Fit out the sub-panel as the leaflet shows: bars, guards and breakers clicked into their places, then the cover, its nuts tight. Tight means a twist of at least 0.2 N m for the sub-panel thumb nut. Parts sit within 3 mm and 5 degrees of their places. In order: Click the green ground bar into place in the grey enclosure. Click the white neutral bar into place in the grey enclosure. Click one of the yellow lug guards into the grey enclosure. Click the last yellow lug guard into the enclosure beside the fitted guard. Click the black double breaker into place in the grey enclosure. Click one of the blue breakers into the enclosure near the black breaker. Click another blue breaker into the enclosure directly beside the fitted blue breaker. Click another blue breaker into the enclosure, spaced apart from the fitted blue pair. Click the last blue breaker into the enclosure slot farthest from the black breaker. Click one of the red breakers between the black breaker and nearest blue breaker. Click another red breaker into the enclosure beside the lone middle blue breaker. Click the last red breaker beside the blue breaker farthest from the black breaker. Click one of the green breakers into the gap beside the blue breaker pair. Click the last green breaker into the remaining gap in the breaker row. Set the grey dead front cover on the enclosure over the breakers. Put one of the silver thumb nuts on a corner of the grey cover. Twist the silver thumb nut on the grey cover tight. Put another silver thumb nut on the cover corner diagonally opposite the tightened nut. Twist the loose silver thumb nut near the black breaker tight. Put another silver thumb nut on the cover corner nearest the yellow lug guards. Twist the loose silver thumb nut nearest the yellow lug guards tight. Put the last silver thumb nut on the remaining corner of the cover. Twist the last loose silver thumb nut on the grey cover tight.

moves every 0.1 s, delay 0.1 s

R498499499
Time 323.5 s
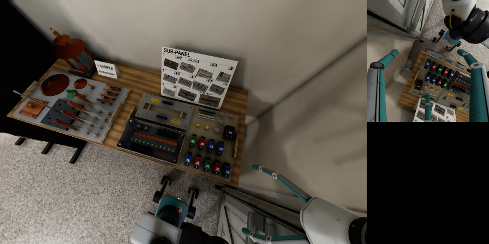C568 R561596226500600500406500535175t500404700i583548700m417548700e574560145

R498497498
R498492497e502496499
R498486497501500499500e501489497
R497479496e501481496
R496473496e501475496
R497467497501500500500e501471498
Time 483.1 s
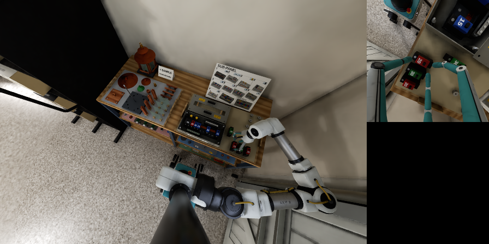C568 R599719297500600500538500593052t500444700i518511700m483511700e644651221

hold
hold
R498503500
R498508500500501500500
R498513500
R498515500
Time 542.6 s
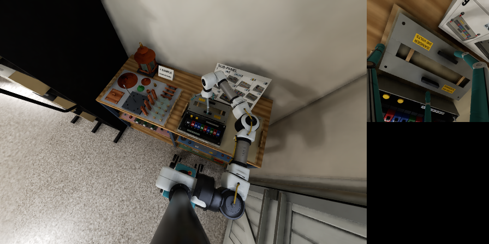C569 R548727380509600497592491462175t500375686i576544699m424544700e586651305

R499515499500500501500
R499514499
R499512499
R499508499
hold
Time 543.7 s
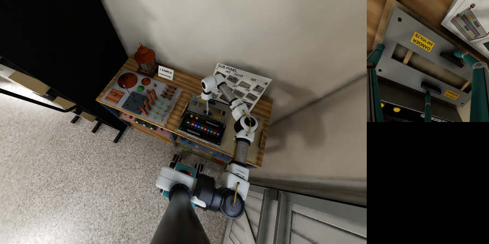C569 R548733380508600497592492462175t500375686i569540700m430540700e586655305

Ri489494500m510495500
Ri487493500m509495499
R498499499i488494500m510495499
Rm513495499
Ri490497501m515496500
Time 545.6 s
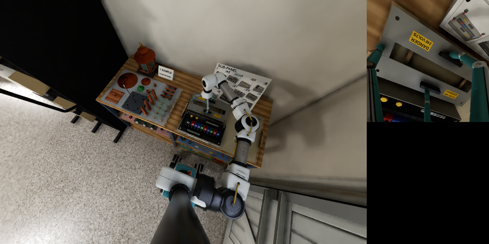C569 R548729380507600497592492462167t500375686i565534699m437534699e587652304

hold
hold
R498498499500500499500
R498497499
R498490499
R499481499
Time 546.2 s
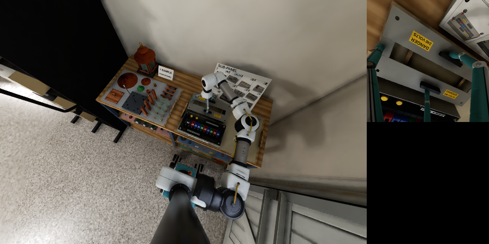C569 R548728380508600496592491462167t500375686i565534699m437534699e586652305

R499468499
R498458496
R492453483
R486454467
R480463450
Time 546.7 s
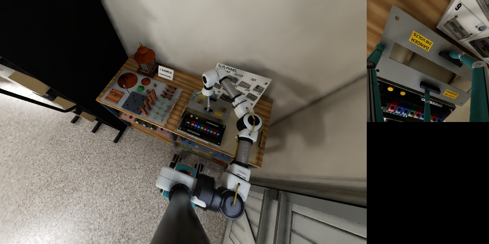C569 R547715377508600497592491462167t500375686i565534699m437534699e589644303

R476474439
R473485433499500498500
R472492430
R471498430
R472502431
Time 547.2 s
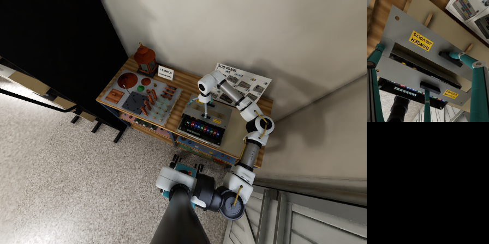C569 R538708354509600498592490462167t500375686i565534699m437534699e599642298

R474507438
R478511448
R485516463
R490518477
R495513489
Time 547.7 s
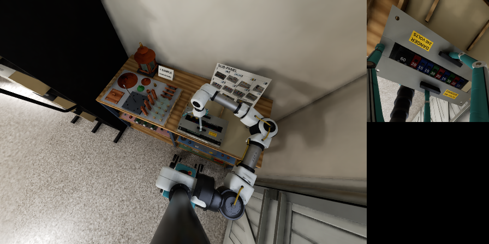C569 R529712333510600497592490462167t500375686i565534699m437533699e602645296

R497507495
hold
R498499498500500499500
hold
hold
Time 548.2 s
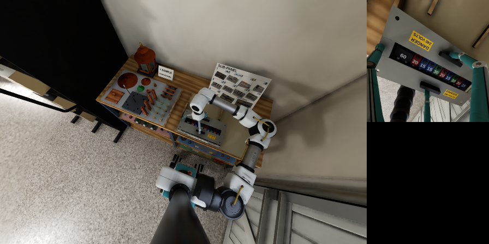C569 R529715331510599497592490462167t500375686i565534699m437534699e602647296

R499500500
R500502501
R500505501
R499506500
R499506499
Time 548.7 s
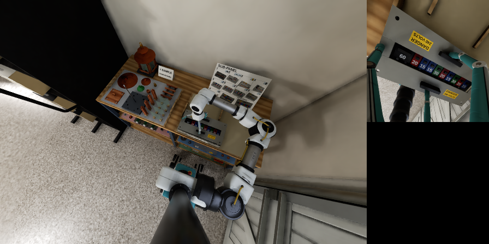C569 R529717331510599497592490462167t500375686i565534699m437534699e602648296

R498506499
R499506499
R499506500
R499505499
R498505499
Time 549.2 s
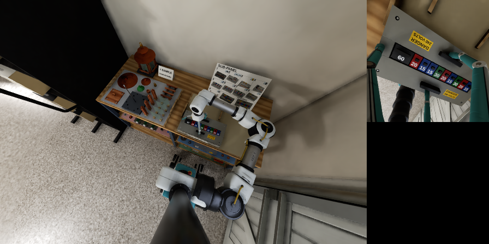C569 R529720331510599497592490462167t500375686i565534699m437533699e602649296

R498504499
R498504499
hold
hold
hold
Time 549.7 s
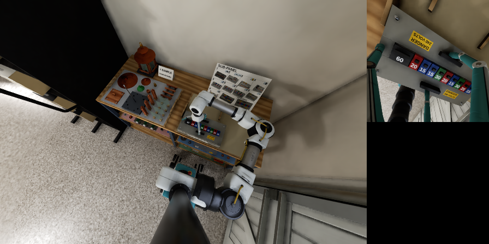C569 R529723331510599497592490462167t500375686i565534699m437534699e602651296

hold
R499498500i510506500m490506500
Rm488507499
Ri512507499m487508498
R499501499500501500500i506505499m491506499
Ri500503500m498503501
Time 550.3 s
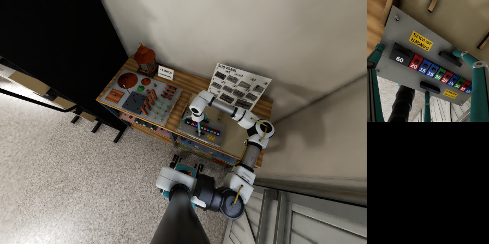C568 R529722331510599497592490462175t500375686i577541699m423542698e602650297

Ri497501501m502500502
R499499499500500500500
hold
Rm501500500
Rm501500500
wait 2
R499489500
R501479500
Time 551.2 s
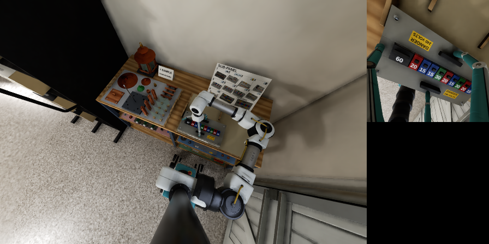C568 R529723331510599496592490461175t500375686i574542700m426542699e602650296

R513469501
R527465503
R545470505500500501500
R557476506
R565485507500500501500
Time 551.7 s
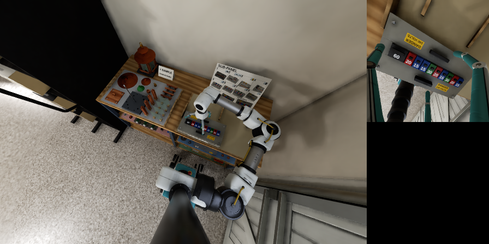C569 R539712333509600497592490462175t500375686i574542700m426542699e611645290

R568491508501500501500
R570495508501500502500
R570497508e534499460
R571498508501500501500
R570499508501500501500
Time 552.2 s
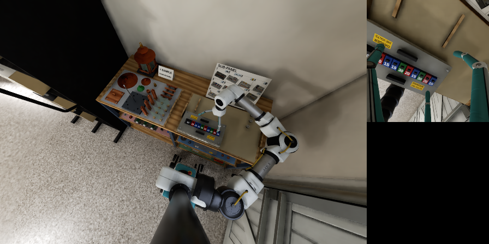C568 R566709336506600497592493461175t500375686i574542700m426542699e625644275

R570499508501500501500
R570499507501500501500
R570499507501500501500
R570498507501500501500
R570498508501500501500
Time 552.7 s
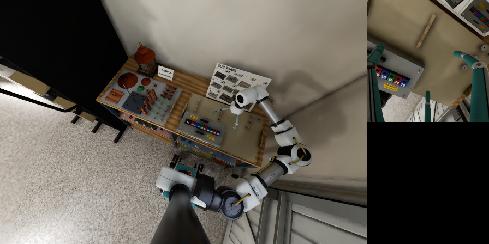C568 R594709340504600498592496462175t500375686i574542700m426542699e633645262

R570499508501500501500
R570500508501500501500
R571501508501500501500
R570503508501500501500
R568508507501500501500
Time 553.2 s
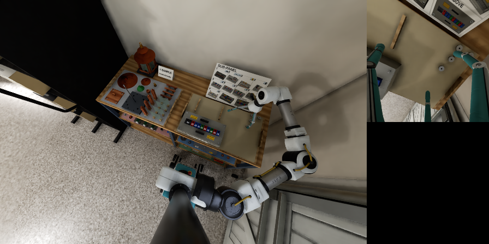C568 R622709344501600499592499462175t500375686i574542700m426542699e635646257

R558519506
R546531504
R528539502e499514503
R514542501e499515501
R504537500
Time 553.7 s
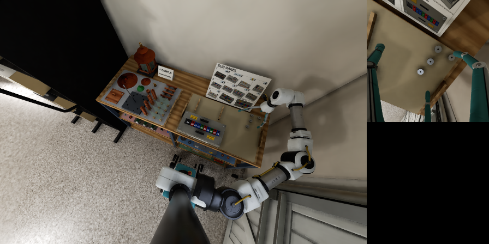C568 R642720347500600499592500462175t500375686i574542700m426542699e635650258

R500529499
R499518499
hold
hold
hold
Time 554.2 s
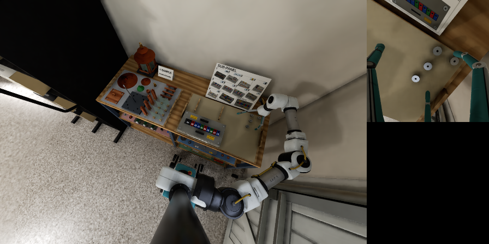C568 R642729347500600500592500462175t500375686i574542700m426542699e635653257

hold
hold
Rt500517509i486493502m514492502
Rt500522511i475486504m525486504
Rt500524511i475486504m525486504
Rt500528510i475486501m525486501
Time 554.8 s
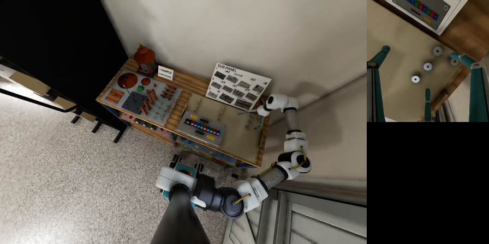C568 R642730347500600500592500462144t500394696i556532703m444532702e635653257

Rt500529508i478487499m522487499
Rt500529507i483490498m518490498
Rt500527504i487493497m512493497
Rt500522501i493496497
Rt500515499
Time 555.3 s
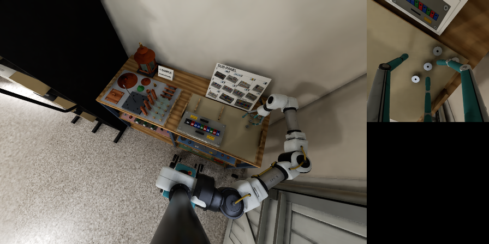C568 R642730347500600500592500462069t500439707i527516701m473515701e635653257

Rt500512498
Rt500512498
Rt500512497
Rt500511497
Rt500510496
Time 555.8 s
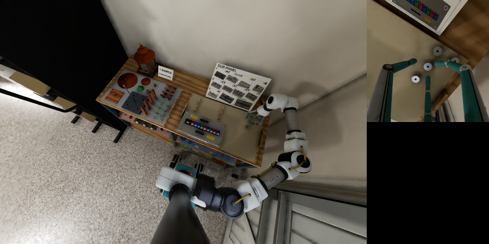C568 R642729347500600500592500462052t500461704i525514699m474515700e635653257

R499499499t500508497
R499502499
R499505499500501501500t500502499
R499509498
R499511499
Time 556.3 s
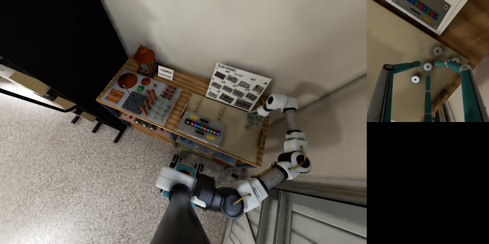C568 R643731347500600500592500461045t500471700i525514699m474515700e635654257

R499511499
R498509499
R498506499
hold
hold
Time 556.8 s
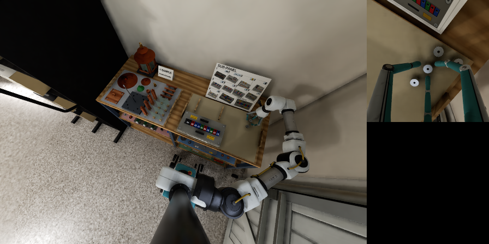C568 R642735346499600500592500461045t500471700i525514699m474515700e635656257

hold
hold
Rt500506500i495497500m506497500
Rt500511500i490494500m510494500
Rt500512500i490494500m511494500
Rt500502499i498499499m503499499
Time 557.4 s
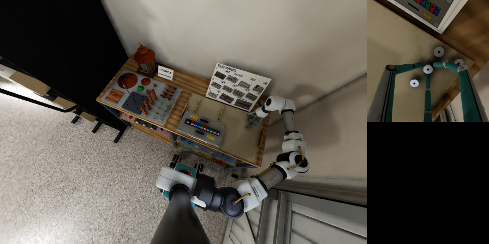C568 R642735347499600500592500461025t500481700i517510700m483510700e635656257

Rt500505498i493496497m508496497
Rt500511496i485492494m515491494
Rt500517495i479488493m521488492
Ri480489493
hold
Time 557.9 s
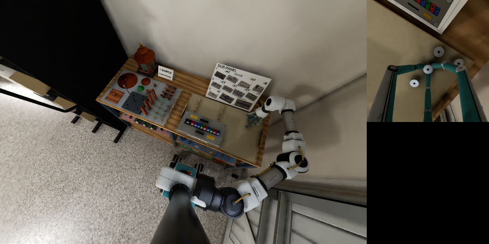C568 R642735347499600500592500461021t500484698i515508699m486509699e635656257

Ri480489492m519488492
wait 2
R499491499
R499482499
R499469500
R498458499
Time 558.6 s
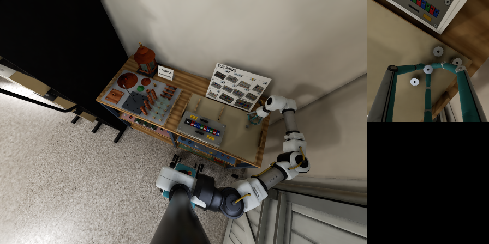C568 R642731347499600500592501461021t500484698i515509699m486509699e635654257

R495446498500498499500
R489439497500493499500
R473444493500476500500
R456456488500457500500
R443471484500440500500
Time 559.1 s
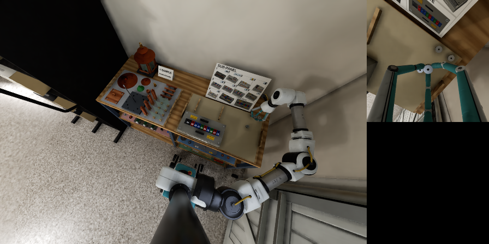C568 R636711345500600500598500481021t500484698i515508699m486509699e636646255

R436481482500431500500
R433489481499427500500e502497494
R432494481499426500500e501499497
R431497481499425500500e499498502
R431499481499425500500
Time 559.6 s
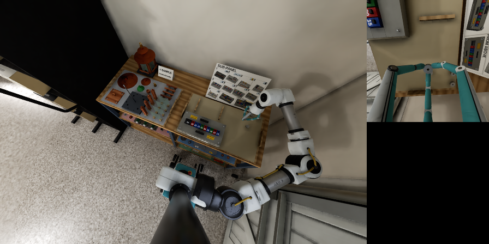C568 R611707338501600501570499571021t500484698i515508699m486509699e637645254

R431502481499425501500
R433505481499428501500i479490492m518487492
R440510483500438501500
R449515486500452501500
R465519490500470501500
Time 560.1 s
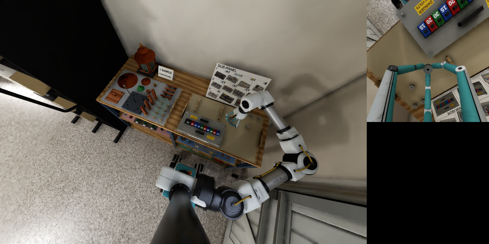C568 R586710331500600501485499599021t500484698i515509699m485508699e635647258

R480521494
R491516497
hold
R498502499500499500500i480489492m519489492
hold
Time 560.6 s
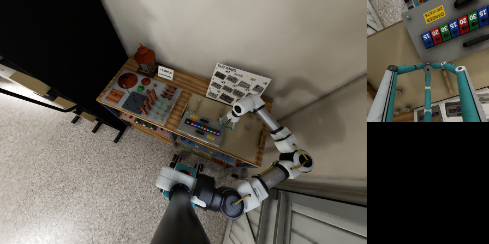C568 R581716330499600500472499596021t500484698i515509699m485508699e635650259

hold
hold
R498501499500498500500
R497503499500497499500
R497505499500497499500
R498506499
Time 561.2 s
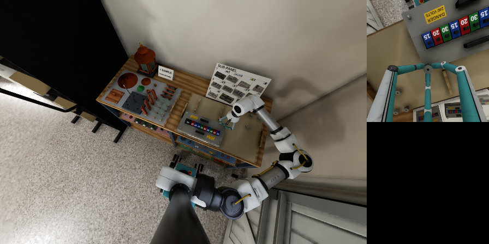C568 R581716330500600500470500595021t500484698i515509699m486509699e634650259

R499507499
R499507499
R499506499
R499504500
hold
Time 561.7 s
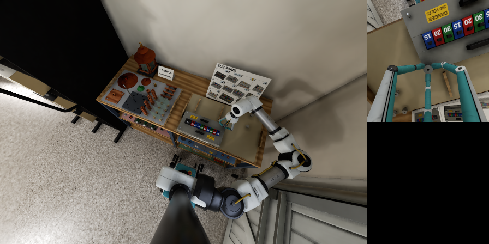C568 R581719330500600500469500595021t500484698i515509699m486509699e634651259

hold
hold
R498499500500523500500
R498499500500546500500e500498500
R498499499500564500500
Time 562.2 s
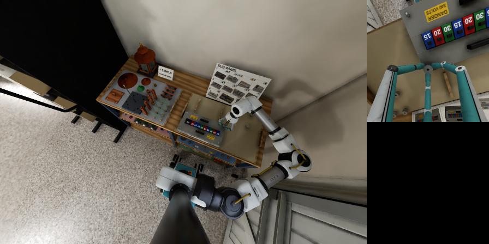C568 R581720330500600500480500598021t500484698i515508699m486509699e634651259

R498499499500571500500
R499499500500574500500
R499499500500575500500
R499499500500576500500e501500498
R499499500500576500500
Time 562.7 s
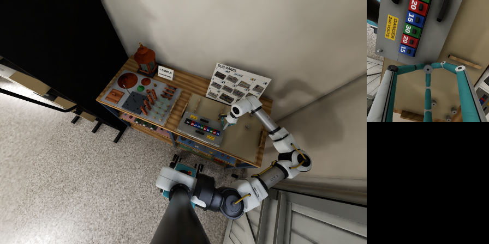C568 R581720330500600500570500571021t500484698i515508699m486509699e634651259

R499499500500576500500
R499499500500576500500
R499499500500576500500
R499499499500576499500
R499499499500576499500e501499498
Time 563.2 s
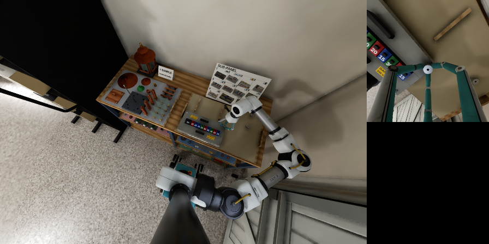C568 R581720330499600500599501486021t500484698i515508699m486509699e634652259

R499499499500576499500
R499499499500576500500
R499499499500576500500
R499499499500576500500
R499499499500576500500
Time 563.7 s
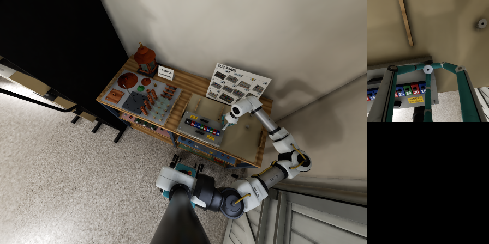C568 R581720330500600500527500404021t500484698i515508699m486509699e635652259

R499499499500576500500e501499498
R498499499500576500500i479491492m518488493
R498499499500576500500
R498499499500576500500
R498499499500576500500
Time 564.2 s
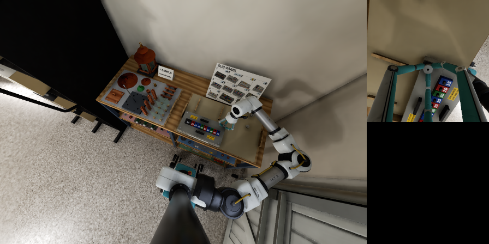C568 R581720330500600500431500428021t500484698i515508699m486509699e635652259

R498499499500575500500
R498499500500575500500e500500500
R498499500500576500500
R498499500500576500500
R498499500500572500500
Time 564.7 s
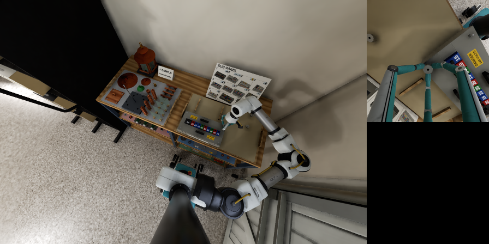C568 R581720330500600500403500523021t500484699i515509699m486509699e634652259

R498499500500553500500
hold
hold
hold
hold
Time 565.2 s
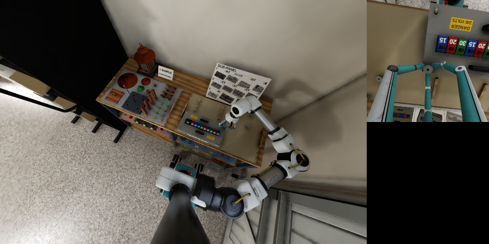C568 R581720330500600500430500572021t500484699i515508699m486509699e634653260

hold
R498499500500499500500t500511497i484493494m514491495
R498499500500494500500t500504499i495498499m505497499
R498499500500474500500t500499500i501500500m499500500
R499499500500452500500t500499500i501501500m499501500e502498496
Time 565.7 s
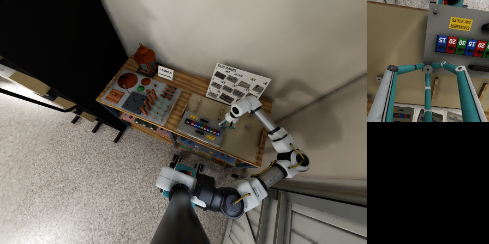C568 R581720330500600500425500566023t500482699i515509699m484508699e634653260

R499499499500436500500t500499500i502501500m499502500
R499499499500429500500t500499500i502501500m499502500
R499499499500426500500t500495500i504502500m495503500
R499499499500425500500t500494500i504502500
R499499500500424500500t500496500i504502500m496502500
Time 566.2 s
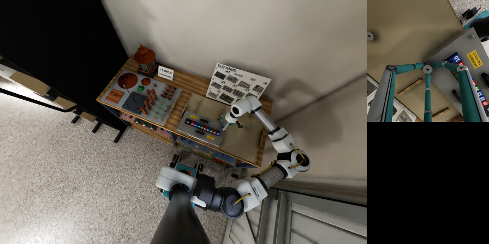C568 R581720330500600500402500479034t500476699i520511699m480512699e634653260

R499499499500424500500e501498498
R498499500500424500500
R498499500500424500500
R498499499500424500500
R499499499500424500500
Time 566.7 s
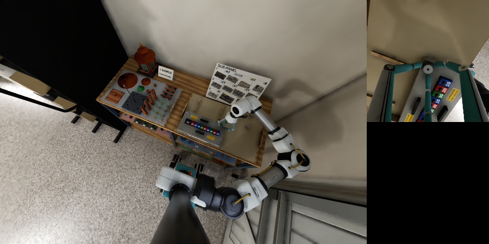C568 R581720330500600500469500405037t500475699i522512699m478513699e634652260

R499499499501425500500
R499499499501425500500e502498496
R499499499500424500500
R499498499500424500500
R499499500500424500500
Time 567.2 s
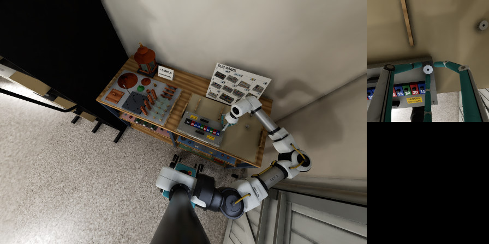C568 R581720330500600500558500419037t500475699i522512699m478513699e634652259

R499499500500424500500
R499499499500424500500
R498499499500424500500e501498498
R498499499500425500500
R499499500500425500500
